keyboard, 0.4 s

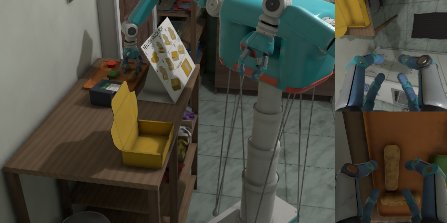R -194 903 1962, 0 100 0, -55 0 84, 65, tips 0 -39 123, 39 0 123, 0 40 123, -40 0 123. L 234 560 1181, -33 94 -11, 81 34 48, 38, tips 0 26 123, 26 0 123, 0 -25 123, -26 0 123. Base. Camera 953, -1 51 86, 100 2 0

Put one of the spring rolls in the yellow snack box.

R> d1 f29 s1
